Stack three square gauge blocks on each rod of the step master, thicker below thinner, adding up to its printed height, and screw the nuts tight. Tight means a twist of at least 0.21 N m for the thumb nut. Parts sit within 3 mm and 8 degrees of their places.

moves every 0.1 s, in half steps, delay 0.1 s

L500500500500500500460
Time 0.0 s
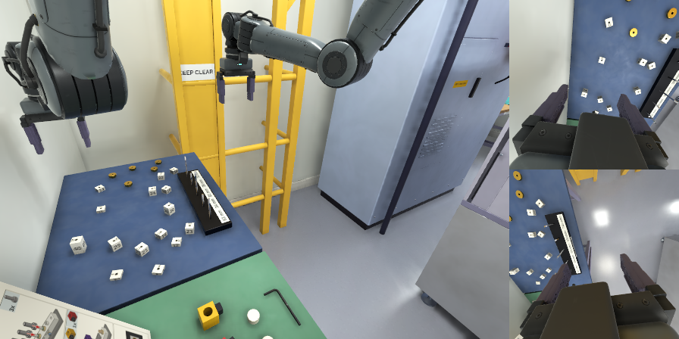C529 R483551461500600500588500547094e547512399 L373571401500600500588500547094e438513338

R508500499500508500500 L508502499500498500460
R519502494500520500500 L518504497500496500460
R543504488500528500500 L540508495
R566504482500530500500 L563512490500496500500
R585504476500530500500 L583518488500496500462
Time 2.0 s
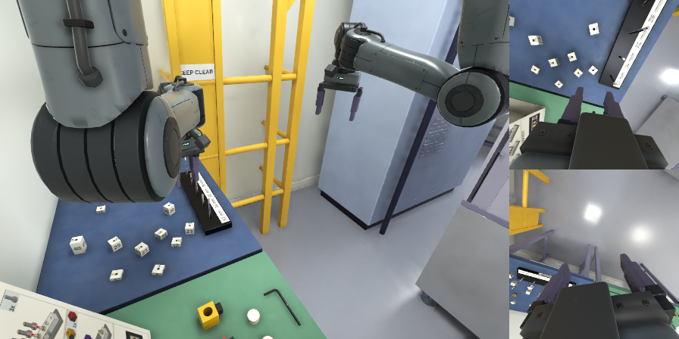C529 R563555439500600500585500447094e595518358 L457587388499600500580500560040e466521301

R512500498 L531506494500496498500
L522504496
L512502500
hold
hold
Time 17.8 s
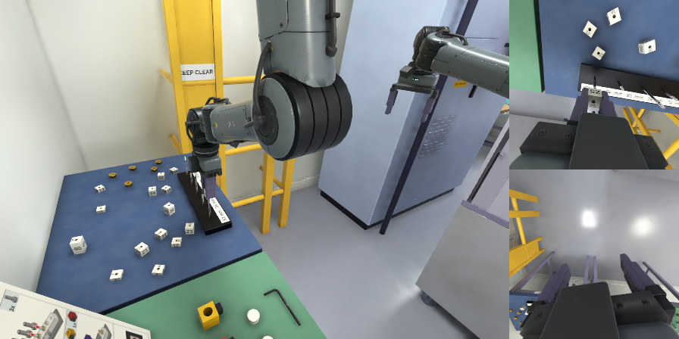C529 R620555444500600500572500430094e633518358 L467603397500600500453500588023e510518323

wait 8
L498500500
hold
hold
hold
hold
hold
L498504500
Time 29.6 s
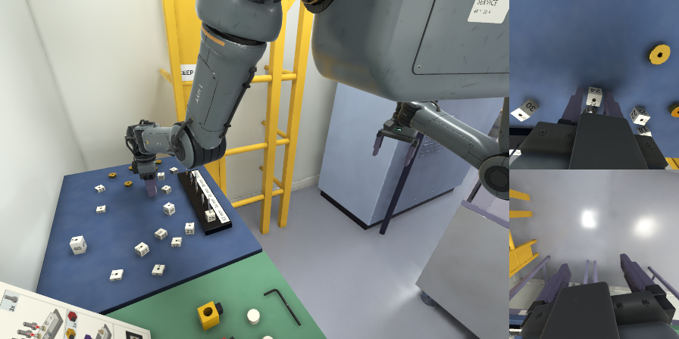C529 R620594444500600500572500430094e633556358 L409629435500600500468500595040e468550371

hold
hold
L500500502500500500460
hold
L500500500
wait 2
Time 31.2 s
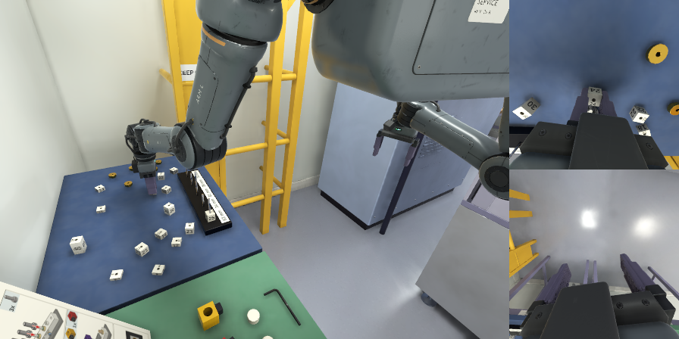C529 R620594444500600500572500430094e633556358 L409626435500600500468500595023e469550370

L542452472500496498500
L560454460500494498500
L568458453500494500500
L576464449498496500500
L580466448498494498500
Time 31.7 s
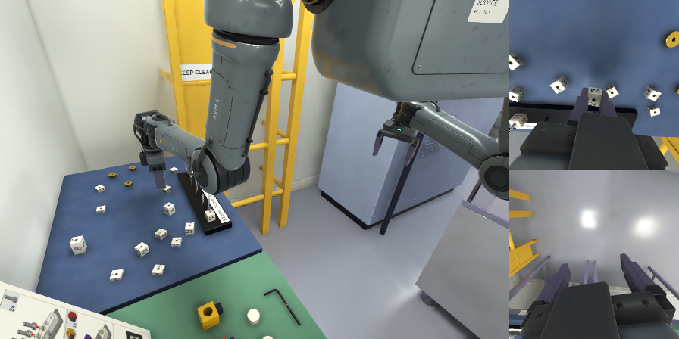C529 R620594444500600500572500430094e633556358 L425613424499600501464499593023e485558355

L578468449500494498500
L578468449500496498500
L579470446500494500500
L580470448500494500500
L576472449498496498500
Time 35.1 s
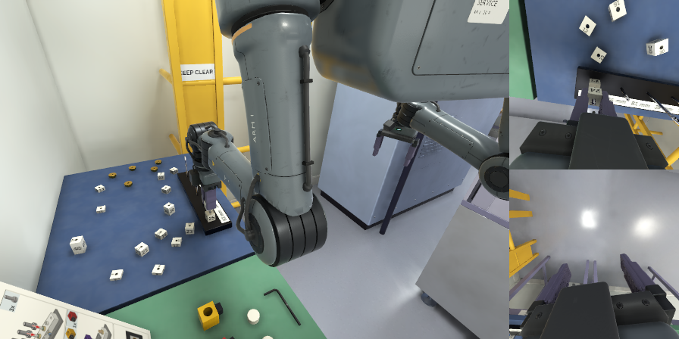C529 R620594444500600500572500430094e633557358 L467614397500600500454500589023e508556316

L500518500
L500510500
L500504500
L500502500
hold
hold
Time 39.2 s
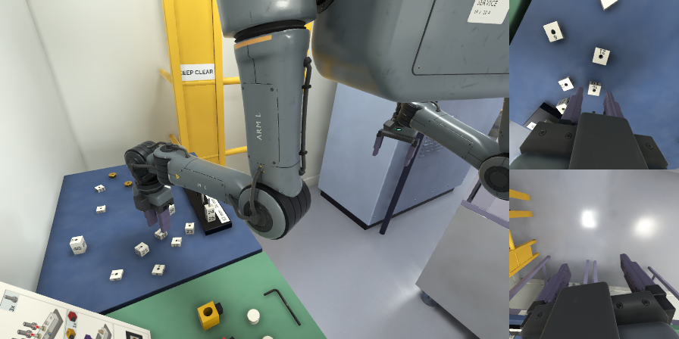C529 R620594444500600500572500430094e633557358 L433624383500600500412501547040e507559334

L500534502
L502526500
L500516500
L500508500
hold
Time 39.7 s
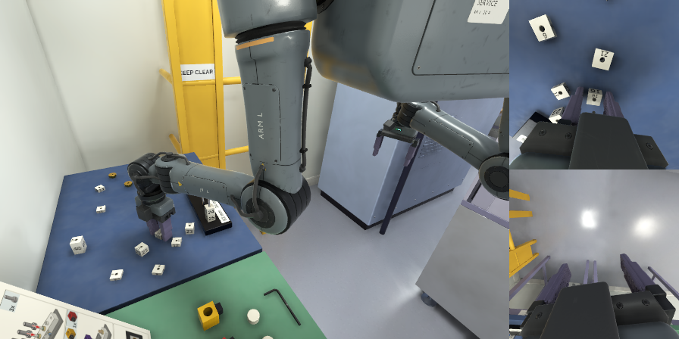C529 R620594444500600500572500430094e633557358 L433631383500600500412501548040e507559336

hold
hold
hold
L500500500500498500460
hold
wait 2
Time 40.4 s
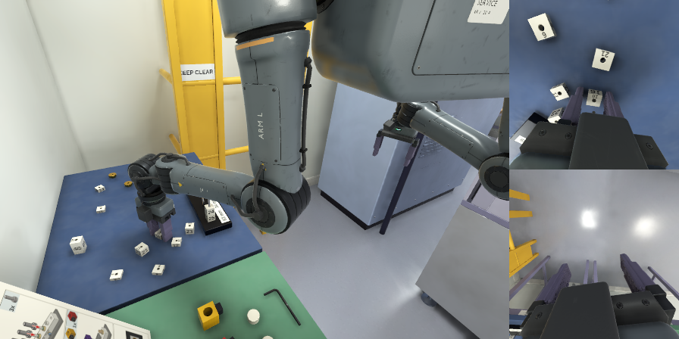C529 R620594444500600500572500430094e633557358 L433631383500600500412501547039e507559336

hold
hold
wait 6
L500494500500502500500
L500482500500504502500
L508466511500512502500
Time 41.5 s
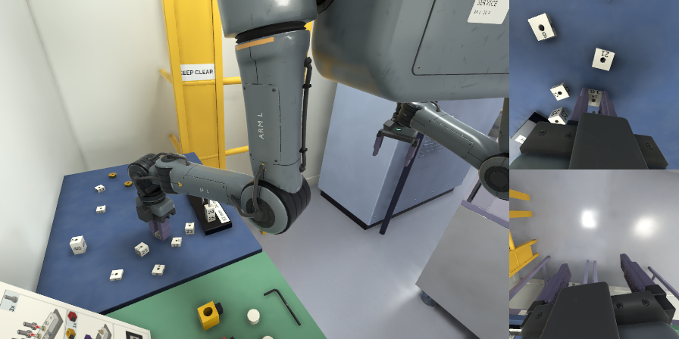C529 R620594444500600500572500430094e633557358 L433629383500600500412500548023e507559335

L525450526500522500500
L541444545500528498500
L551448557500528498500
L559454564500528498500
L561460566500530500500
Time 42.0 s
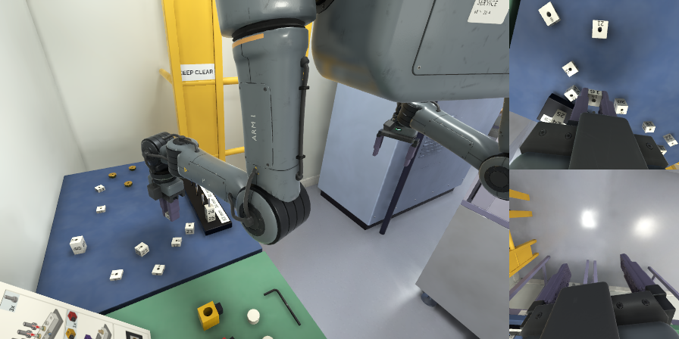C529 R620594444500600500572500430094e633557358 L443616394500600500425500566023e503559328

L557466563502530500500
L549474556502528498500e490502514
L542484549500528498500e495502519
L534498538500530500500e497502515
L522508522502524500500e500502510
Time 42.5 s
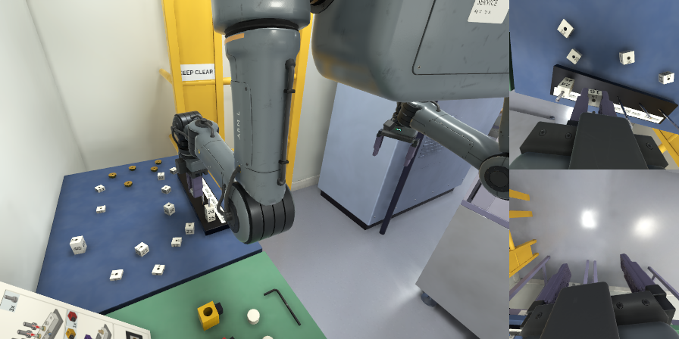C529 R620594444500600500572500430094e633556358 L457609410500600500447500585023e499559330

L510512510e503502506
L503510504500502500500
hold
hold
hold
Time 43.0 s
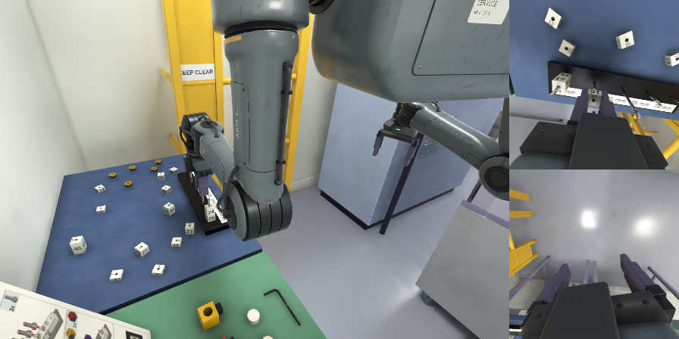C529 R620594444500600500572500430094e633557358 L459611412500600500453500588023e499560331

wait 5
L498504500
L498508500
L500508500
L500510500
L500512500
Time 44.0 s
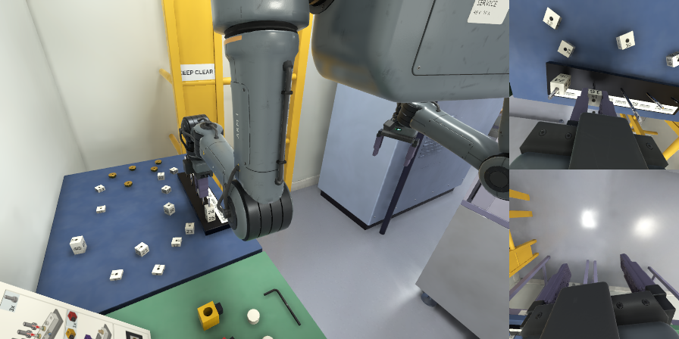C529 R620594444500600500572500430094e633557358 L459613412500600500453500588023e499560331

L500508500
hold
hold
hold
L500510500
L500522500
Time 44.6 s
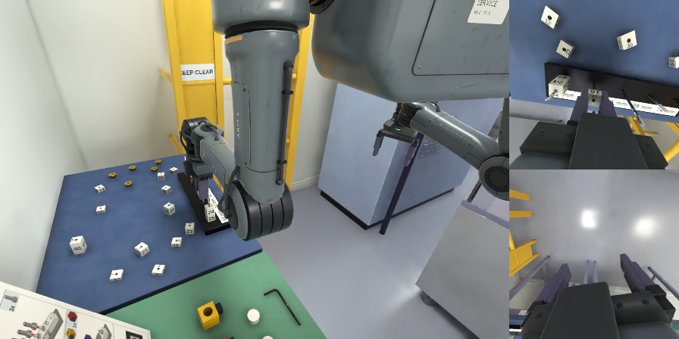C529 R620594444500600500572500430094e633557358 L459615412500600500453500588023e500560331

L500530500
L500534502
L500532500
L500526500
L500518500
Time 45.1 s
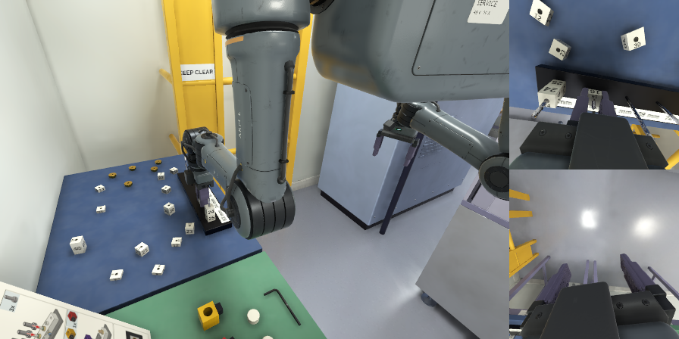C529 R620594444500600500572500430094e633557358 L459623412500600500453500588023e501560332

L500510500
hold
hold
L498502500500500500517
hold
hold
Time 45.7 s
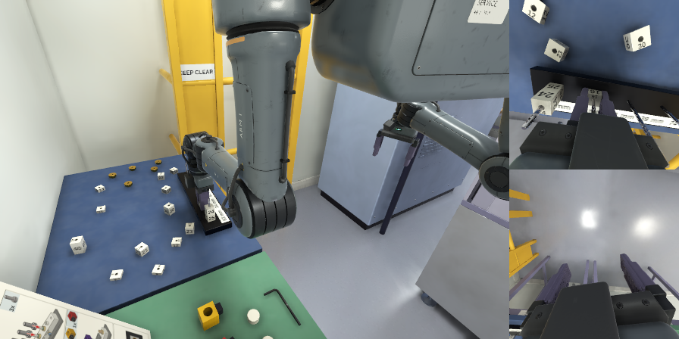C529 R620594444500600500572500430094e633557358 L458625412500600500453500588023e501560333

hold
hold
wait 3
L500498500
L500486500
L498474500
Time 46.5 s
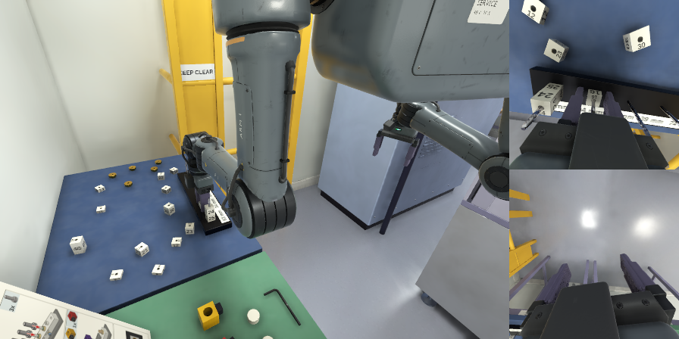C529 R620594444500600500572500430094e633557358 L458624412500600500453500588040e501560332

L487466498500502500500
L471462499
L443468499
L416480499500502500500
L402490498
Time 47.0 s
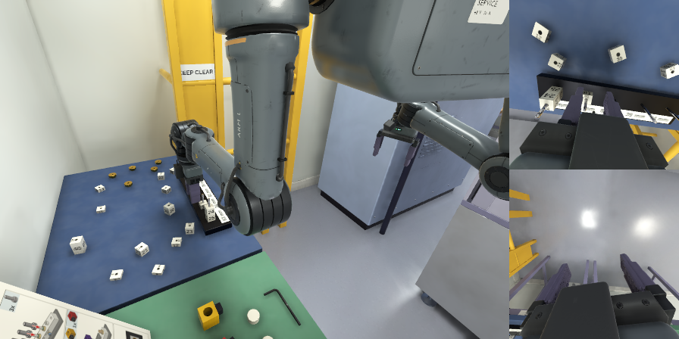C529 R620594444500600500572500430094e633557358 L446616411500600500455500589040e498560337

L398498497500502500500
L398502497500504500500
L398502499
L396502499
L396504497500502500500
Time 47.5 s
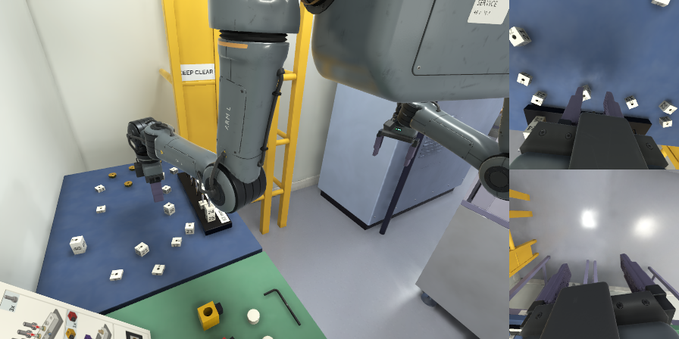C529 R620594444500600500572500430094e633557358 L417616411501600500457500590040e485559351

L396504497
L398502497498502502500
L400502498498504502500
L402504498
L412508498502502502500
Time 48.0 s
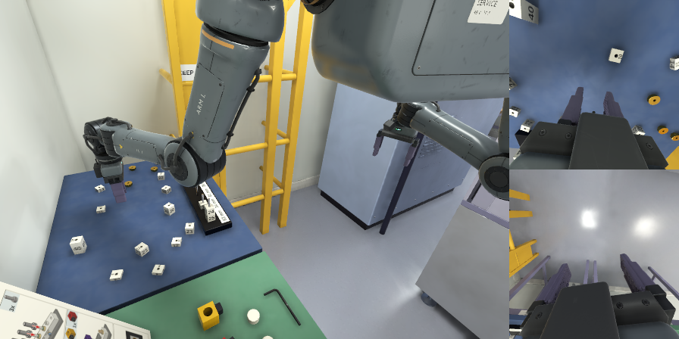C529 R620594444500600500572500430094e633557358 L389617410501600499459501591040e464551362

L426512498
L447516498500502500500
L461520499
L480518500500502502500
L494514501
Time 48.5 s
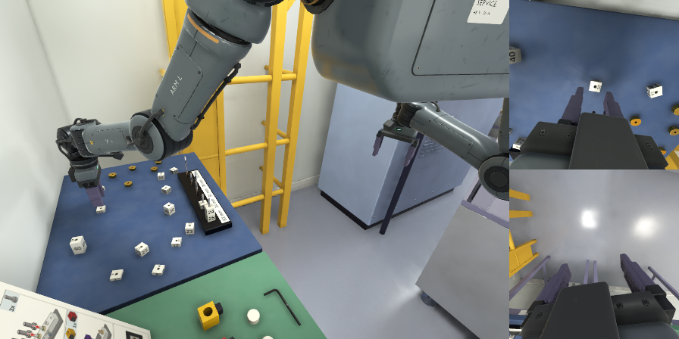C529 R619594444500600500572500430094e633557358 L375622410500600500461500592040e451542367

hold
L500502500
hold
hold
hold
L500510500
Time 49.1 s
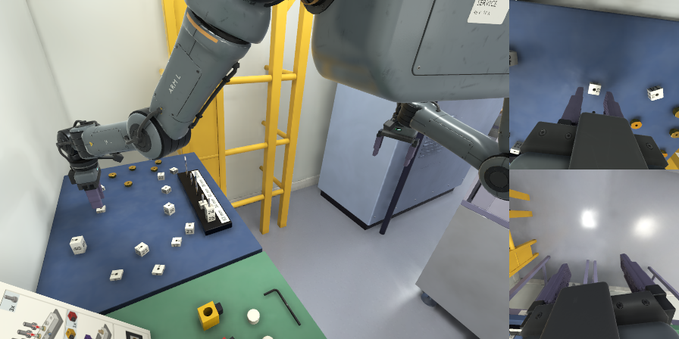C529 R620594444500600500572500430094e633557358 L375623410500600500461500592040e451542367

L500522500
L498528500500502500500
L498528500
L500522500
L500514502
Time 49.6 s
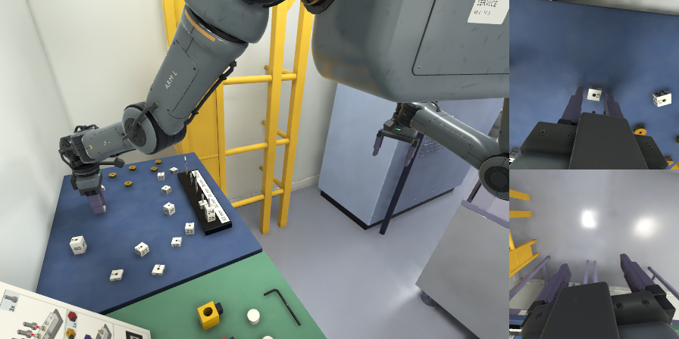C529 R620594444500600500572500430094e633557358 L375629410500600500462500592040e447539369

L500506500
hold
hold
hold
hold
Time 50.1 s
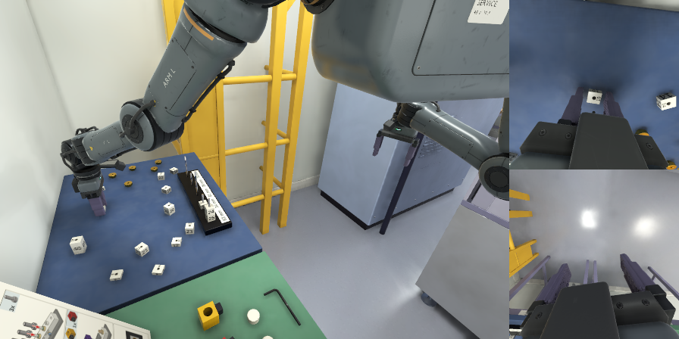C529 R620594444500600500572500430094e633557358 L375630410500600500462500592040e447539369

L500500500500500500460
hold
hold
hold
hold
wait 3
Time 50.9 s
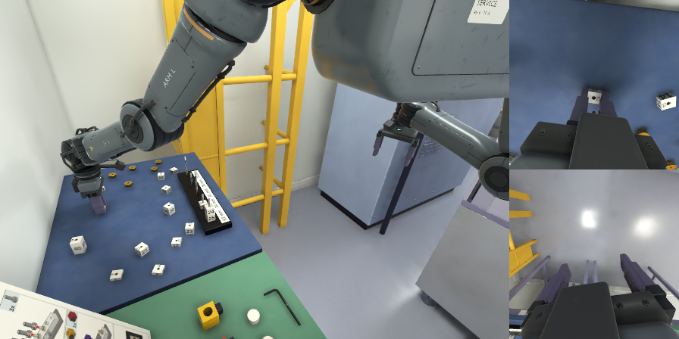C529 R620594444500600500572500430094e633557358 L375630410500600500462500592023e447539369

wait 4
L500494500
L500482500
L514472501
L539460501500498500500
L565460500
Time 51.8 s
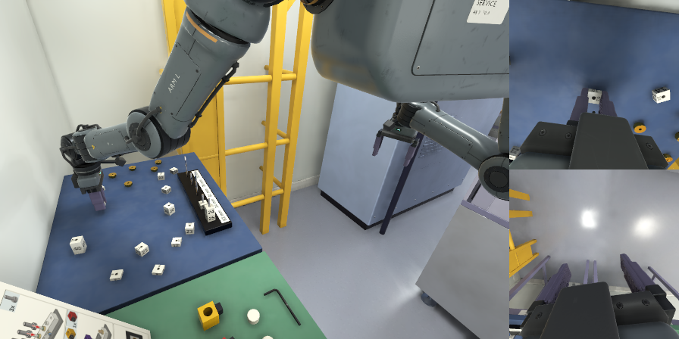C529 R619594444500600500572500430094e633557358 L379624410500600500461499592023e455545366

L586466500500496498500
L596472502
L598478504498498500500
L600482502498498500500
L600482502500498498500
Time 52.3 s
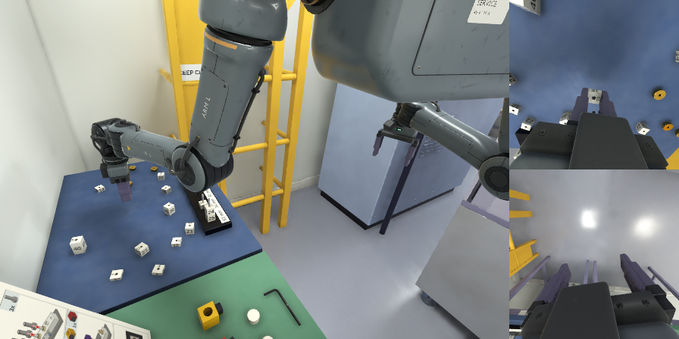C529 R620594444500600500572500430094e633557358 L404616410499600500459500591023e477557356

L600482504500496498500
L600482504
L600482504500498498500e558510461
L598480502
L596482502500498500500
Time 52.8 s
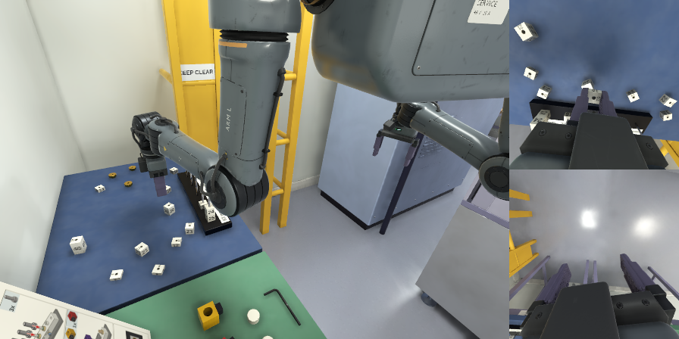C529 R620594444500600500572500430094e633557358 L432611411500600500457500590023e493560344

L596484502500496500500
L588488502
L576492502500498498500
L562500503
L547510501500498498500
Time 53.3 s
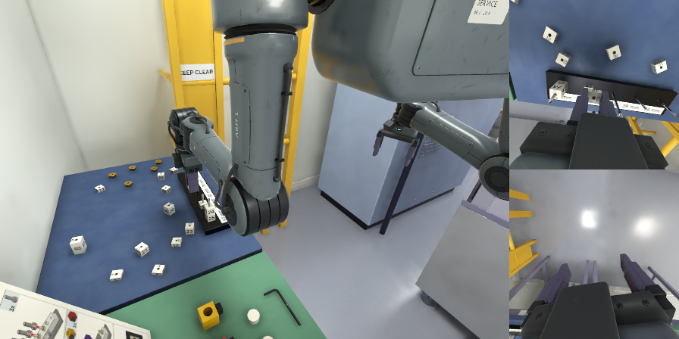C529 R620594444500600500572500430094e633557358 L455608412500600500455500589023e498560333

L529514501
L513514502
L502510500
hold
L500502500
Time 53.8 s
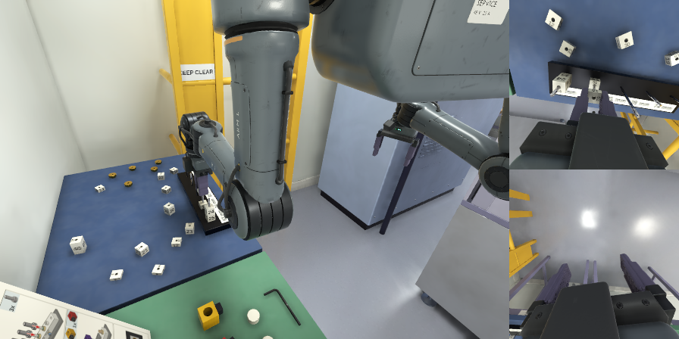C529 R620594444500600500572500430094e633557358 L458611412500600500454501589023e500560331

hold
hold
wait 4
L500504500
L502508500
L502510500
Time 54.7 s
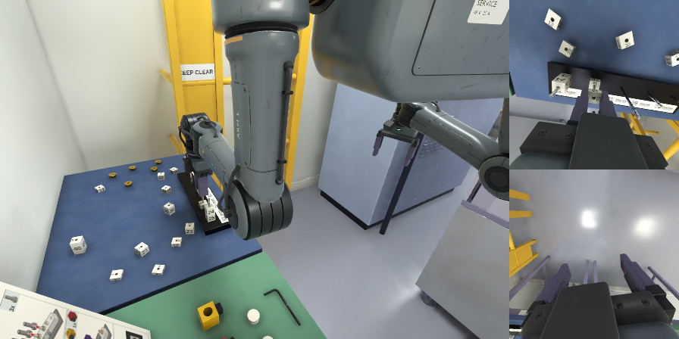C529 R620594444500600500572500430094e633557358 L459612412500600500454501589023e500560331

L500510500
L500510500
L500508500
hold
hold
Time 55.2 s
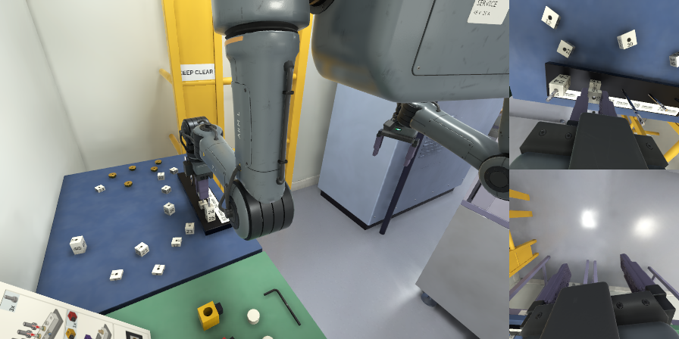C529 R620594444500600500572500430094e633557358 L459614412500600500454501589023e500560331

hold
L500510500
L500520500
L500526500
L500526500
L500520500
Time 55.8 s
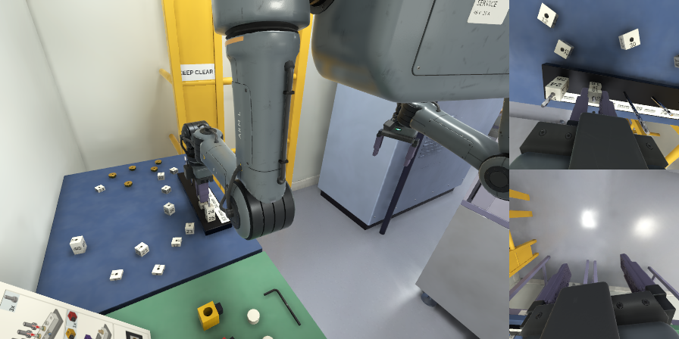C529 R620594444500600500572500430094e633557358 L459619412500600500454501589023e501560332

L500510500
L500504500
hold
hold
L500500500500500502517
hold
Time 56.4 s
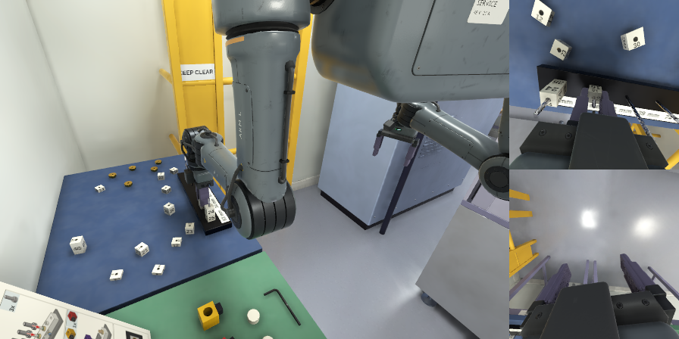C529 R620594444500600500572500430094e633557358 L459621412500600500454500589023e500560332

hold
hold
hold
hold
hold
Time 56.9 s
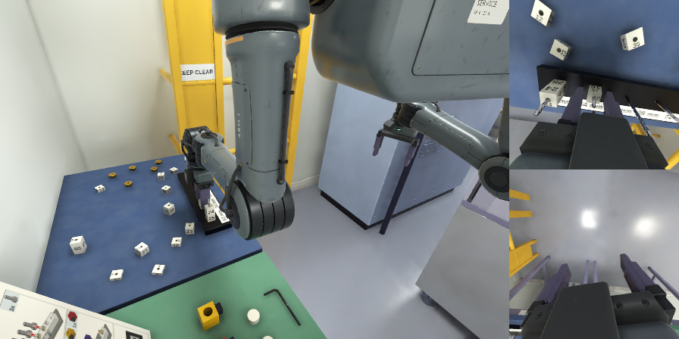C529 R620594444500600500572500430094e633557358 L459621412500600500454500589040e500560332

hold
L500494500
L500482500
L489470494
L470464483500502500500
L450466471500504498500
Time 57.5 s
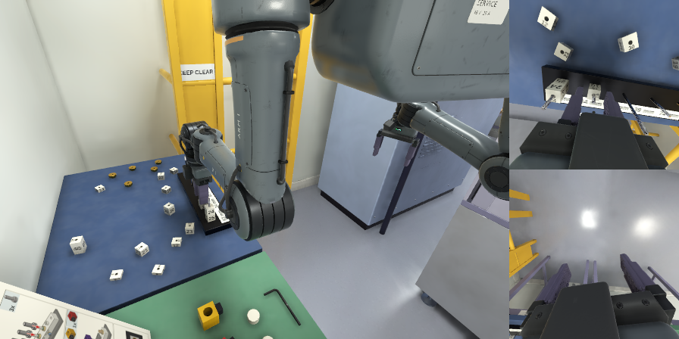C529 R620594444500600500572500430094e633557358 L456615410499600500455500589040e500560331

L429476458500506498500
L415486451500506500500
L411492450500504500500
L409496450500504502500
L409498448500504502500
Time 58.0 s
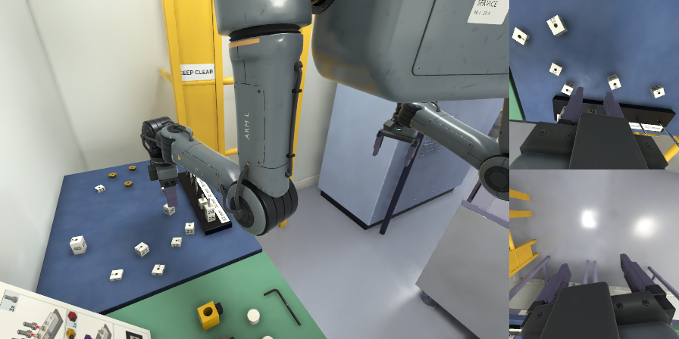C529 R620594444500600500572500430094e633557358 L433611397500600501459500591040e501560337

L409498448498504500500
L409498450498506500500
L409496448500506502500
L411498448500504502500
L411498450498504500500
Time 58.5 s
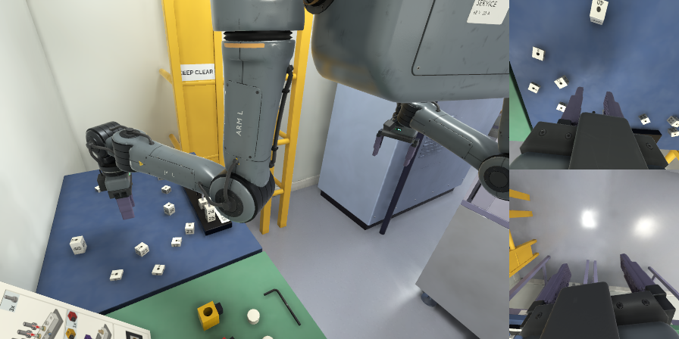C529 R620594444500600500572500430094e633557358 L408611382500600501463500593040e490560344

L411498450498504500500
L418500452500504502500
L429506458500506502500
L445510468
L459516477500504500500
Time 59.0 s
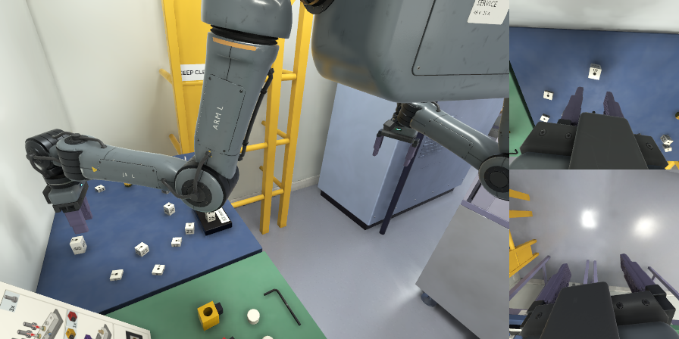C529 R620594444500600500572500430094e633557358 L387612370500600500467500594040e474557347

L473518485500504500500
L488516492
L498512498
hold
hold
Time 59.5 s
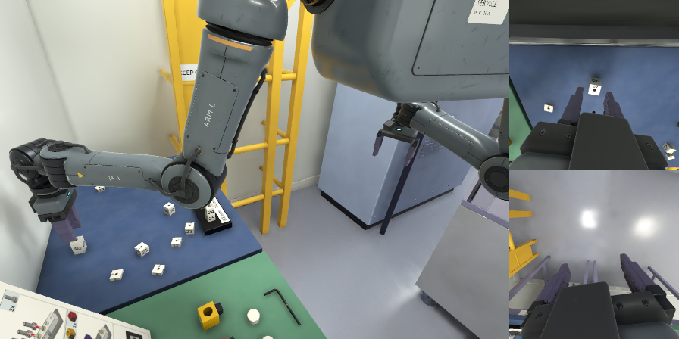C529 R620594444500600500572500430094e633557358 L383616368500600500469500595040e471556347

hold
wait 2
L500508500
L500518500
L498528502
L500534502
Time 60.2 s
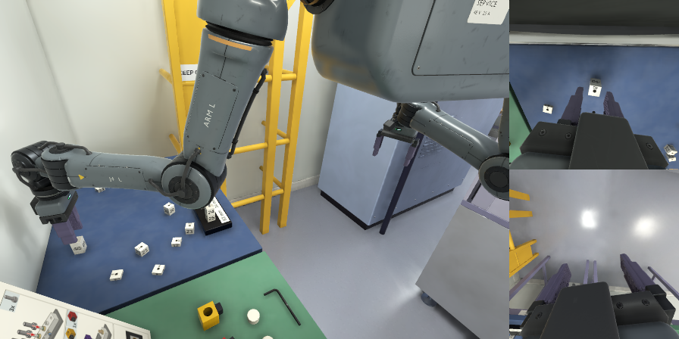C529 R620594444500600500572500430094e633557358 L383618368500600500469500595040e471556347

L500530500
L500524498
L500516500
L500510500
hold
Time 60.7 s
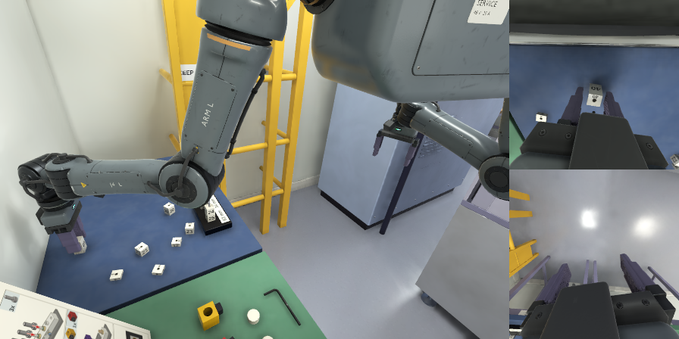C529 R620594444500600500572500430094e633557358 L383625368500600500469500595040e470556347

hold
hold
hold
hold
L500500500500500500460
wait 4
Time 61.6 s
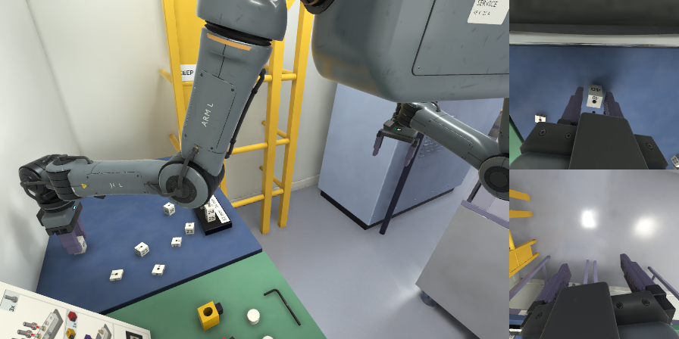C529 R620594444500600500572500430094e633557358 L383625368500600500469500595026e470556347

hold
hold
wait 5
L500492502
L500480502
L512466512500498500500
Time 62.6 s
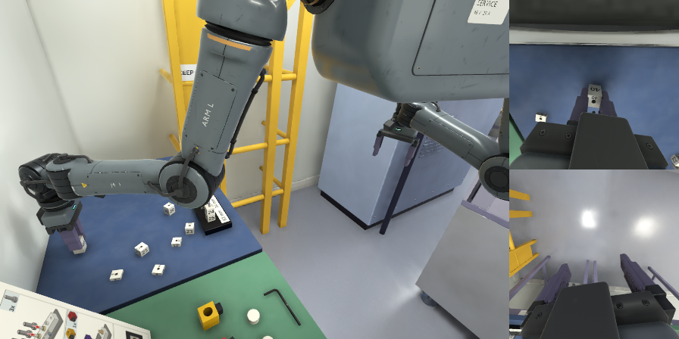C529 R620594444500600500572500430094e633557358 L383623368500600500469500595023e470556347

L534452530500496500500
L556450547500496500500
L568454556500496500500
L573460564500496498500
L576466567500494498500
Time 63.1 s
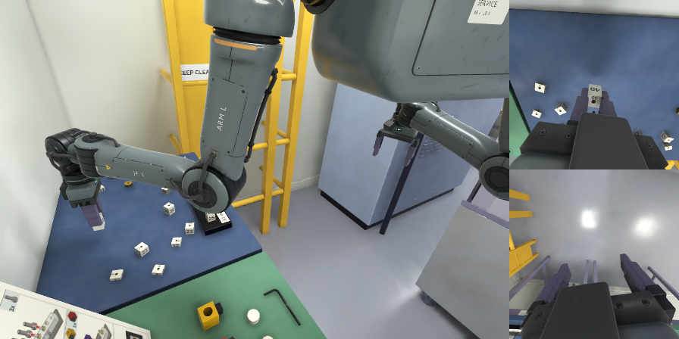C529 R620594444500600500572500430094e633557358 L398611381500600500465500594023e482559347

L576468567500494500500e540504499
L578468567500496500500
L578468567500496498500
L576468567500496498500
L576468567500496500500
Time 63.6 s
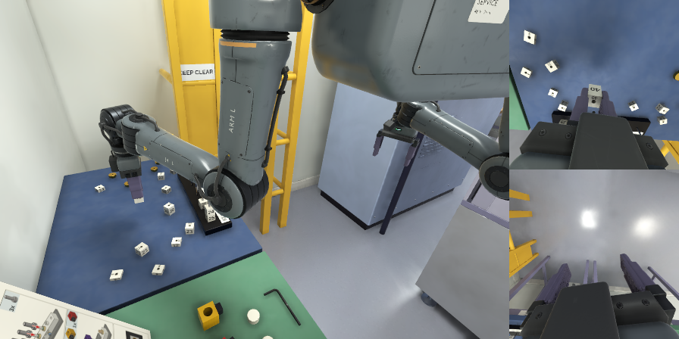C529 R620594444500600500572500430094e633556358 L420602400500600500461500592023e491560345

L576468567502496500500
L576468567502496498500
L576468567500494498500
L571474562
L563480555500496500500
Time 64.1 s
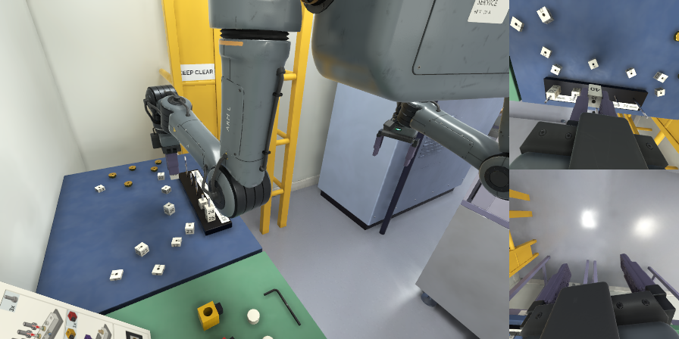C529 R620594444500600500572500430094e633556358 L441593418500600500457500590023e491560346

L551488545500494500500
L539498535
L527508523502498500500
L512514512
L503512504
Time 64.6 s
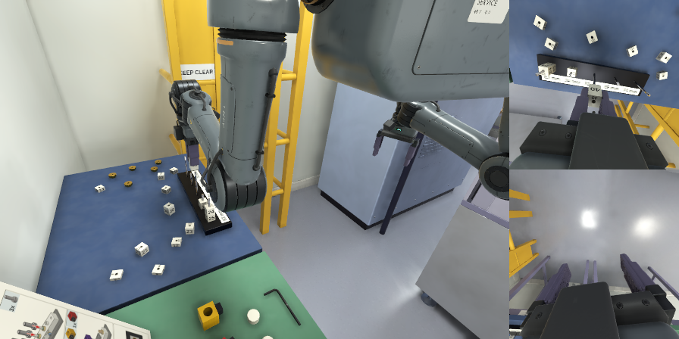C529 R620594444500600500572500430094e633556358 L451593427500600500454500589023e490560348

hold
hold
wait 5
L500500500
L500504500
L500508500
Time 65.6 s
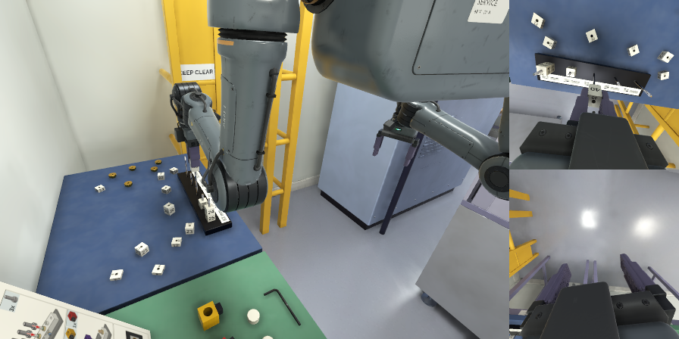C529 R620594444500600500572500430094e633556358 L451595427500600500454500589023e490560348

L500508500
L500510500
L500510500
L500508500
hold
